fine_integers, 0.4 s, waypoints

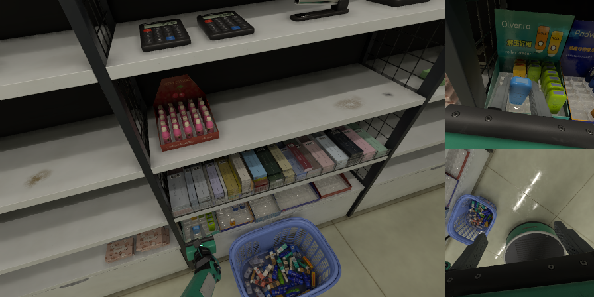R 613 29 849, 0 0 -100, 0 -100 0, 110. L 322 824 366, 66 71 -25, 71 -70 -11, 30. Camera 29 471 1234, 61 39 -69, 48 -88 -7
61320,2938,84950,31396,12,-28,11000,32160,82422,36554,-19965,-7404,-14660,2990

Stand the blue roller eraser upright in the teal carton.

61310,2904,84945,31411,12,-14,11000,32548,82596,34988,-19323,-6865,-14922,2439
